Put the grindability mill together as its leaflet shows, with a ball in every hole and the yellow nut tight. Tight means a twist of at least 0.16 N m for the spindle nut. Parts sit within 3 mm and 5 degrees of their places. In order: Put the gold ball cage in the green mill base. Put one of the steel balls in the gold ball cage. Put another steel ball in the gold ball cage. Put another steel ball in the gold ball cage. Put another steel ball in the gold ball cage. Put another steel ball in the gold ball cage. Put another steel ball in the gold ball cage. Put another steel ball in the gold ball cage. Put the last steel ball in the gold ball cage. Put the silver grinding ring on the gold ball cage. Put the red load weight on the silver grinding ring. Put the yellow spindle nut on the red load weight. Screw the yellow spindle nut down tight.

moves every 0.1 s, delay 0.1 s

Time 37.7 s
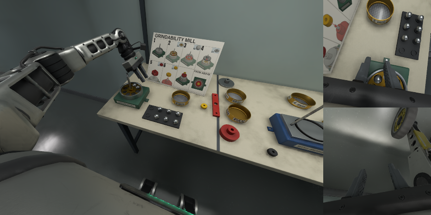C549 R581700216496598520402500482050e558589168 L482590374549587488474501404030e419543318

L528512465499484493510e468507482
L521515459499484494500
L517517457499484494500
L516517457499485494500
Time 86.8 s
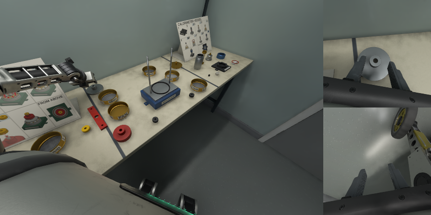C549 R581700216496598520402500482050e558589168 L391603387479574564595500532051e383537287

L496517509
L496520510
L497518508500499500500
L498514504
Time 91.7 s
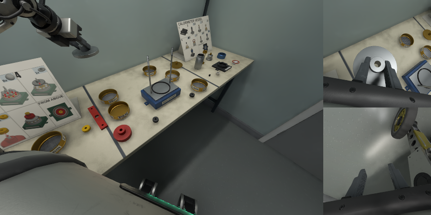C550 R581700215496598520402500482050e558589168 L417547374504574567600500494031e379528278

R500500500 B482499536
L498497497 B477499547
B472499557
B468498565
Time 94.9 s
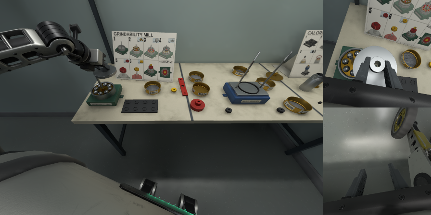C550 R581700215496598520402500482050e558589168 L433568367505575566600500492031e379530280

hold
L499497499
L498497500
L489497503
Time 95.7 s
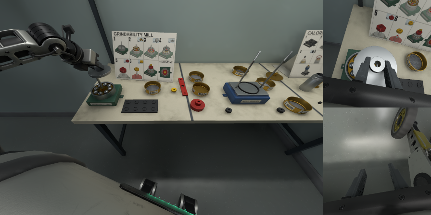C550 R581700215496598520402500482050e558589168 L421568372506574567600500491031e378528275

L478501507
L489505503
L497509500
L501511498
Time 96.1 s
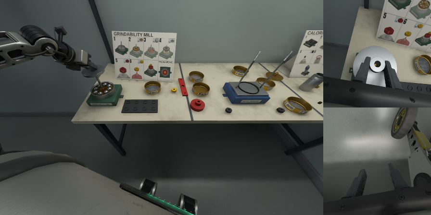C550 R581700215496598520402500482050e558589168 L414572374506574567600500492031e377527274

L501511498
L501511499
L501512499
L500517499
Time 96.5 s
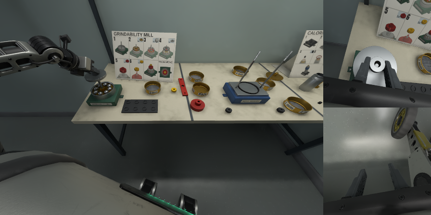C550 R581700215496598520402500482050e558589168 L415578374506574567600500492031e377528274

L500523499
L500524499
L500524499
L500519499
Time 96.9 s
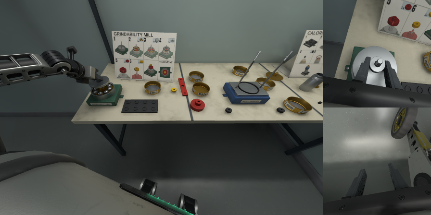C550 R581700215496598520402500482050e558589168 L415589374506574567600500491031e378529276

L500512499
L500507499
L500506499
L500502499
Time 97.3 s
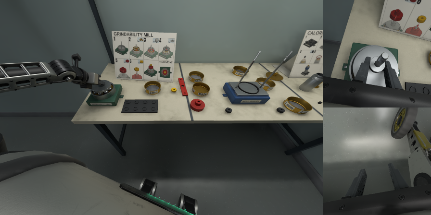C550 R581700215496598520402500482050e558589168 L415595374506574567600500492031e378530277

hold
hold
hold
hold
L501500500500500500516
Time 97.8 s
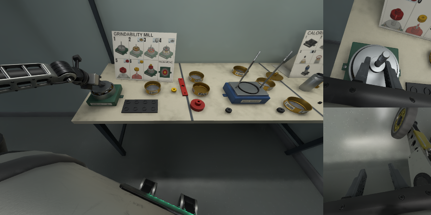C550 R581700215496598520402500482050e558589168 L415595374506574567600500492031e378530277

hold
hold
hold
L499497495
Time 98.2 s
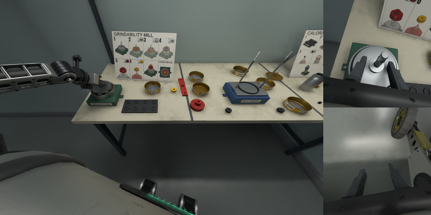C549 R581700215496598520402500482050e558589168 L415595374506574567600500492047e378530278

L499489488
L500482483
L502479481
L509483483499502500500
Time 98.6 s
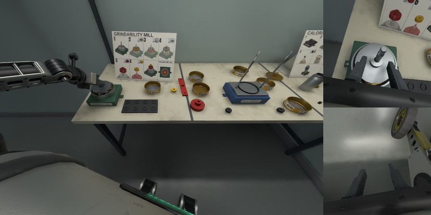C549 R581700216496598520402500482050e558589168 L415589369506574567600500492047e376526271

L522490487500505499500
L536497492500509499500
L547502495500511500500
L553504495500512500500
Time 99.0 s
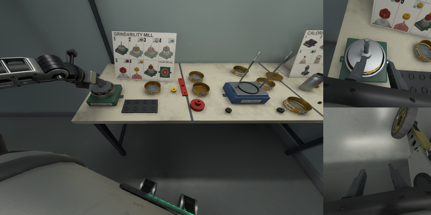C549 R581700216496598520402500482050e558589168 L426585363513574566598499482047e377527273

L555503495501512499500
L554503495501513499500
L554504495501513499500
L555503494501512499506e515516528
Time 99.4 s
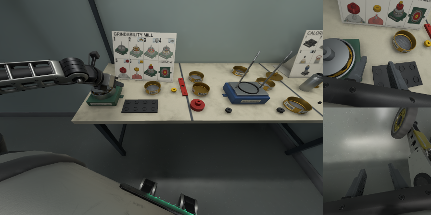C549 R581700215496598520402500482050e558589168 L450587361525573563593499464047e381534284

L555503494500512499500e517514529
L554502495500513500500
L554504494501513500500
L554503494501512499500
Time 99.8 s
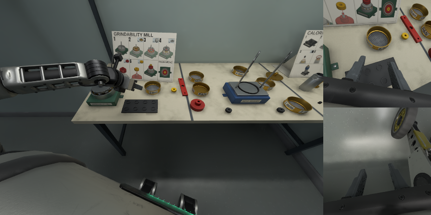C550 R581700215496598520402500482050e558589168 L474588359537572558585499447053e391541297

L554503494500512499500
L554503494501513499500
L554503494501513499500
L553503493501512499500e535510523
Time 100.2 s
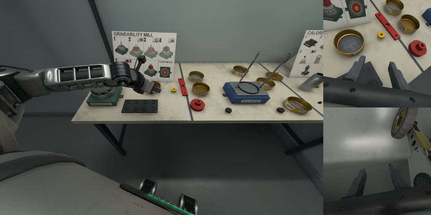C549 R581700215496598520402500482050e558589168 L498590356549571551573499432053e404548308

L553503493501512499500
L554502494501512499500
L553503494500513500500
L553503493500513500500
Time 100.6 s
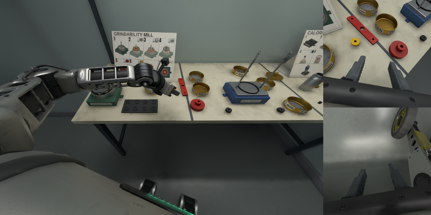C549 R581700215496598520402500482050e558589168 L522591353558570541559499420053e421552317

L553503493501512499500e542503512
L548507495501511499500e539502509
L541511498501509499500e535504505
L529514500500505499500
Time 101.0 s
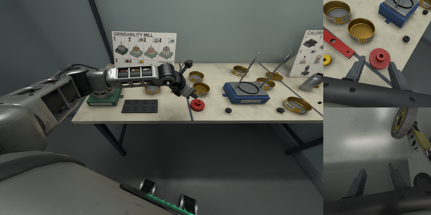C549 R581700215496598520402500482050e558589168 L543594350564570531544499410053e439554321

L517515502
L508511502500500500500
hold
hold
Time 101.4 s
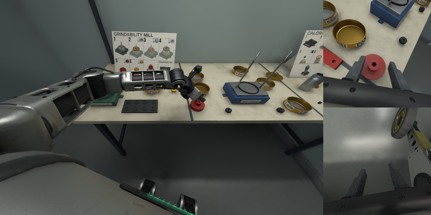C550 R581700215496598520402500482050e558589168 L551599351566570529541499409053e444556320

L499500501
hold
L501506501
L503515502
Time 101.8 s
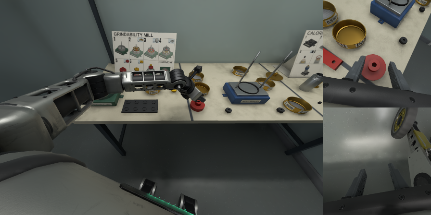C549 R581700215496598520402500482050e558589168 L551599351566570529541499409053e444556320

L505521503
L504521503
L503518502
L501514501
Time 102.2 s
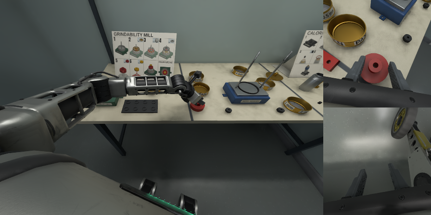C549 R581700215496598520402500482050e558589168 L552608352566570529541499409053e447560318

L500509501
hold
hold
L500500499500500500460
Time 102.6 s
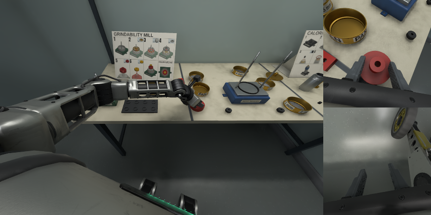C549 R581700215496598520402500482050e558589168 L552611353566570529541499409053e448561318

L500500500500500500460
L500500500500500500460
L500500500500500500490
L500500500500500500490
L500500500500500500490
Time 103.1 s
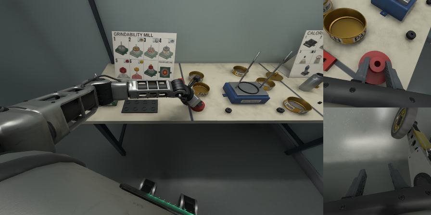C549 R581700216496598520402500482050e558589168 L553611353566570529541499409034e448561318

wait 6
L500500501
L500501502
hold
hold
L500489501
L499476501
L495459502500499498500e490481508
L486451501501497498500e482478508
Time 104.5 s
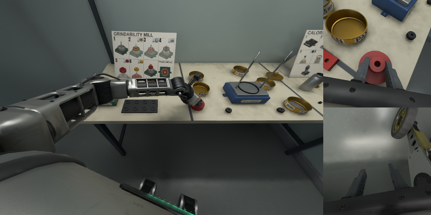C550 R581700215496598520402500482050e558589168 L552605353565570529541499409034e446557320

L470456504501493499500e471482504
L458463505501490499500e462486499
L451469507500488499500e459486496
L450470507500488499500
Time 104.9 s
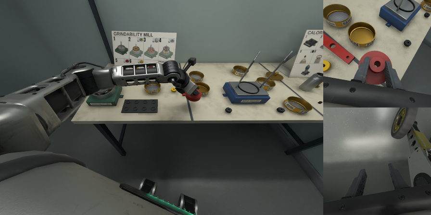C550 R581700215496598520402500482050e558589168 L537589354561570536552499415033e431550320

L449471506501489500500
L449471506501489500500
L450471506501488499500
L449471506501488499500
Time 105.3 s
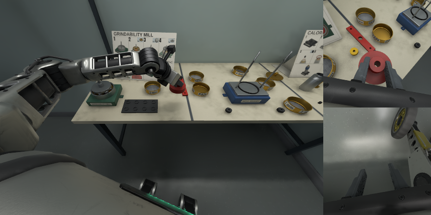C550 R581700215496598520402500482050e558589168 L515578357554571546566499425033e414544315

L448473506501488499500e463483480
L446477506501488500500e463482477
L445481506501488500500
L444485506501488500500
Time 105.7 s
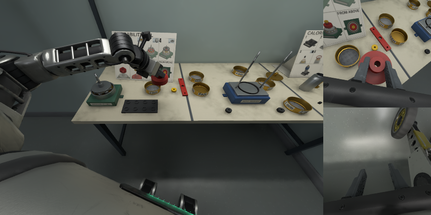C550 R581700215496598520402500482050e558589168 L493569360545571555578499438033e398538305

L443489507501488499500
L442494506501488499500
L442497505501488500500
L442497505501488501500
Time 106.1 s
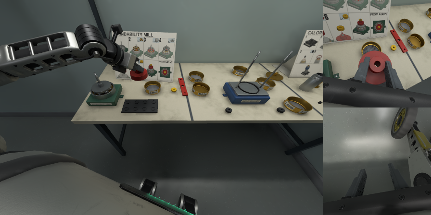C550 R581700215496598520402500482050e558589168 L468566362535570562588499453033e385533291

L442497505500488500500
L444497505500488500500
L449497504501489500500
L456498503501491500500
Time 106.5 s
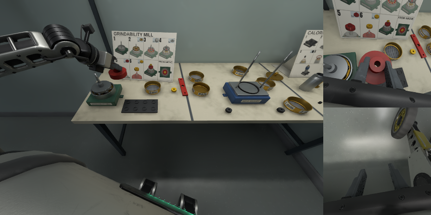C550 R581700215496598520402500482050e558589168 L443566365523570567595499469033e378529277

L467497502501493500500
L479497501500495500500
L490498500
hold
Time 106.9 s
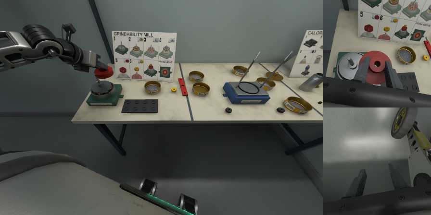C550 R581700215496598520402500482050e558589168 L431566366516571569598499478033e377527272

L500497499501500500500
hold
L499497499
L491497503
L482497508501500500500
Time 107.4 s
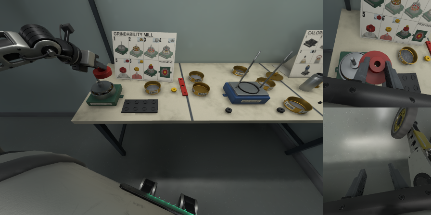C550 R581700215496598520402500482050e558589168 L430566366516570569598499478033e376526271

L473497512
L470497514
L474499511
L483501507
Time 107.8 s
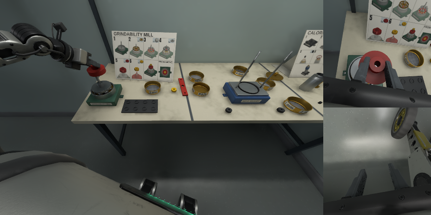C550 R581700215496598520402500482050e558589168 L418566372516570569598499478033e376526270

L492505503
L498508500
L500510498
L501510498
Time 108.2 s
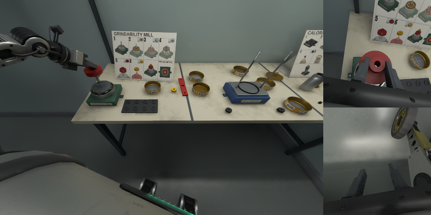C550 R581700215496598520402500482050e558589168 L415570374516570570598499478033e376526270

L501510499
L500511499
L500513499
L501516499
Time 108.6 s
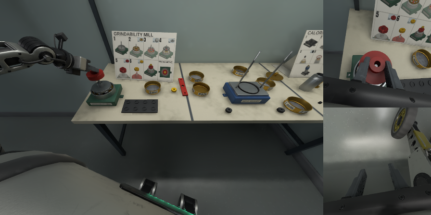C550 R581700215496598520402500482050e558589168 L415576374516570570598499478033e376526271

L501514498
L501509499
L501506499
L501505499
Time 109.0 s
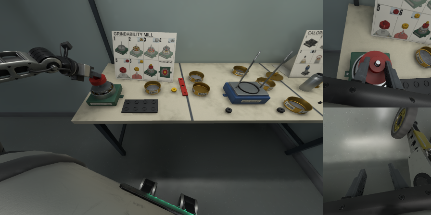C550 R581700215496598520402500482050e558589168 L415582374516570570598500478033e377527272

L500502499
hold
hold
L501501499500500500516
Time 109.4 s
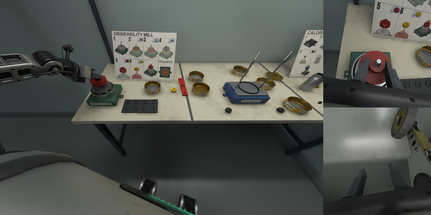C550 R581700215496598520402500482050e558589168 L415583374516570570598500478033e377527272

hold
hold
L499502499499500500500
L498497495
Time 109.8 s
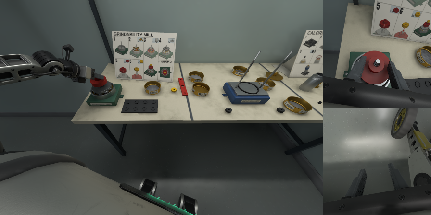C549 R581700215496598520402500482050e558589168 L415584374516570570598499478049e377527272

L497489489e496496487
L498483483e495496481
L499481479e496494479
L507485482500502500500e497492483
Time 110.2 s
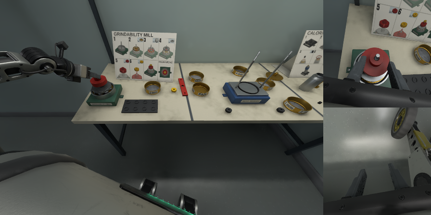C549 R581700215496598520402500482050e558589168 L414577367516570570598499478049e375525265

L520495487500504500500e499498495
L534504493500506500505
L545509495500508500500
L551511495500508500500
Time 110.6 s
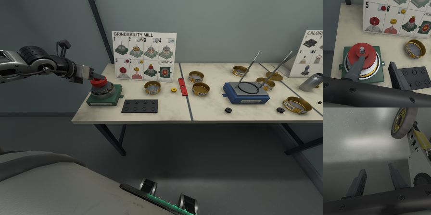C549 R581700215496598520402500482050e558589168 L428578363522570568595500470054e375526267

L554511495500508499500
L554512495500509499500
L554512496500509500500
L554512498500509500500
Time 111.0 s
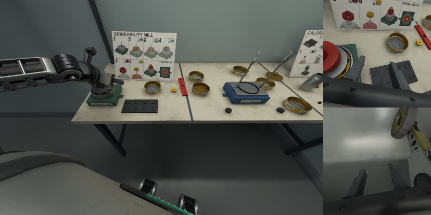C549 R581700215496598520402500482050e558589168 L451583361531570565591499458054e379531280

L554512502501509500500
L552513507501509500500
L551513511500509499500
L550512516500509499500e530515535
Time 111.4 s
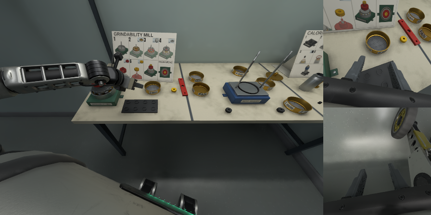C549 R581700215496598520402500482050e558589168 L475588363540569560584499446054e390540296

L549512520500509500500
L548511522501509500500
L547512522500509499500
L547512523500509499500
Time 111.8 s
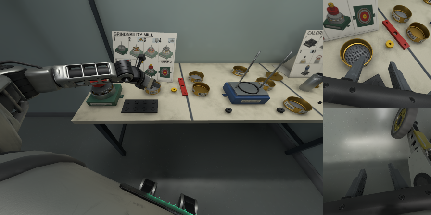C549 R581700215496598520402500482050e558589168 L496594372548569554576499435054e406546310

L547512524501508500500
L543514522501507500500
L536517519501506500500e539505515
L525518516500504500500
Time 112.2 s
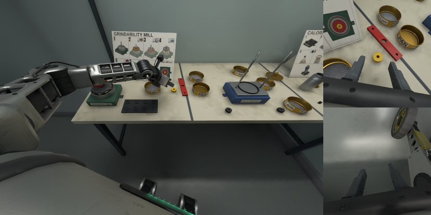C549 R581700215496598520402500482050e558589168 L515600381554569549568499427054e424550318

L515516511
L506512506
hold
hold
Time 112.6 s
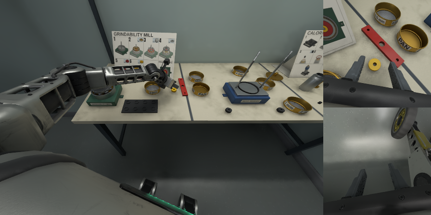C549 R581700215496598520402500482050e558589168 L519605384554569548567499426054e430552319

hold
hold
L503510502
L505519504
L505521505
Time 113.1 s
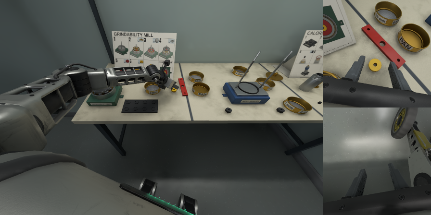C549 R581700215496598520402500482050e558589168 L520609385554569548567499426054e433554319

L504518504
L503516502
L501513500
hold
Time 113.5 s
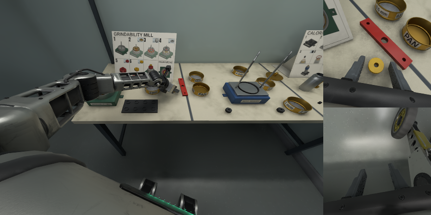C549 R581700215496598520402500482050e558589168 L521616386554569548567499426054e436557319

L500501500
hold
L500500500500500500460
L500500500500500500460
L500500500500500500460
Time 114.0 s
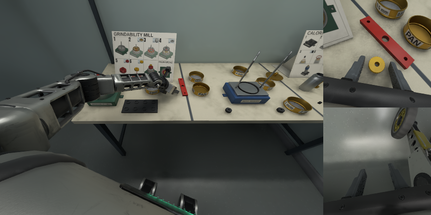C549 R581700215496598520402500482050e558589168 L522617386554569548567499426038e436557319

L500500500500500500490
L500500500500500500490
L500500500500500500490
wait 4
L500490500
L499478500
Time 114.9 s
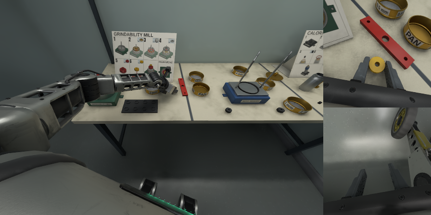C550 R581700215496598520402500482050e558589168 L522615386554569548567499426035e436557319

L496466499
L490459497500499500500
L479459494500495500500
L468464491500491500500e465482494
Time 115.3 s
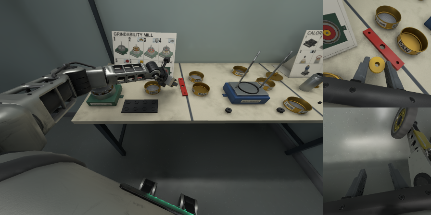C549 R581700215496598520402500482050e558589168 L516599385553569550570500428035e427550319

L462467489500490499500e462483490
L459469488500490500500
L458470488500490500500
L459471488499490500500
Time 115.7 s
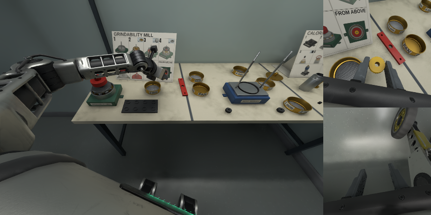C549 R581700215496598520402500482050e558589168 L499585380545568558580499440035e411543314

L458472488499491500500
L456475487500490501500
L453480486500490501500
L452484486500490500500
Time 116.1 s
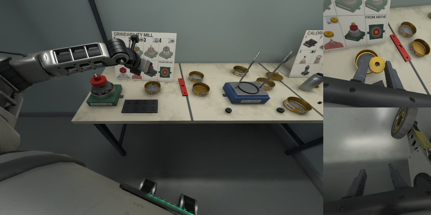C549 R581700215496598520402500482050e558589168 L480574374535568564588500452035e397538304

L450491485499490500500
L450496484499490500500
L450498484500490500500
L450499484500490500500
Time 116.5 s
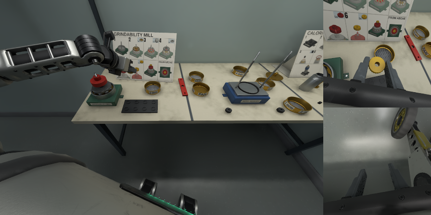C549 R581700215496598520402500482050e558589168 L458571367525568568594499466035e384533289

L455500486500491500500
L463501488500493500500
L473501491500495501500
L482500494500496501500
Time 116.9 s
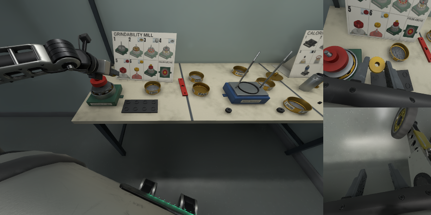C549 R581700215496598520402500482050e558589168 L442571362518568571597499476035e378529275

L491500498
L497500500
hold
hold
L492500504
